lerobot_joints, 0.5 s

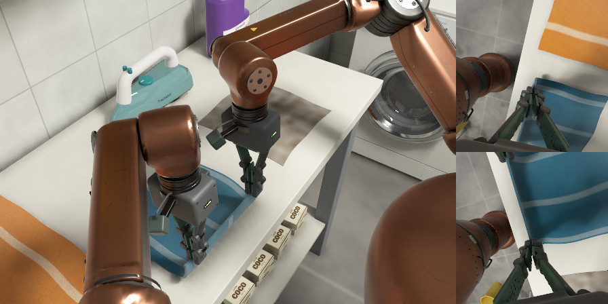R joints 147 46 -105 88 -44 83 -28, 541 30 69, -9 1 -100, 100 0 -9, 3. L joints 145 80 -108 102 -55 93 135, 541 223 69, -9 -1 -100, 100 0 -9, 3. Torso joints 121. Camera 245 549 727, 41 -60 -69, -82 -57 0
{"right_j1.pos": 146.5, "right_j2.pos": 45.5, "right_j3.pos": -104.8, "right_j4.pos": 88.4, "right_j5.pos": -44.1, "right_j6.pos": 83.5, "right_j7.pos": -28.0, "right_grip.pos": 2, "left_j1.pos": 144.7, "left_j2.pos": 80.1, "left_j3.pos": -108.0, "left_j4.pos": 102.4, "left_j5.pos": -55.1, "left_j6.pos": 93.3, "left_j7.pos": 135.4, "left_grip.pos": 2, "t1.pos": 121.2}

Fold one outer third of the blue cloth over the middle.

{"right_j1.pos": 141.4, "right_j2.pos": 39.2, "right_j3.pos": -106.7, "right_j4.pos": 68.3, "right_j5.pos": -41.1, "right_j6.pos": 93.6, "right_j7.pos": -40.1, "right_grip.pos": 0, "left_j1.pos": 140.1, "left_j2.pos": 69.7, "left_j3.pos": -109.8, "left_j4.pos": 82.4, "left_j5.pos": -51.9, "left_j6.pos": 99.6, "left_j7.pos": 125.0, "left_grip.pos": 0, "t1.pos": 120.3}
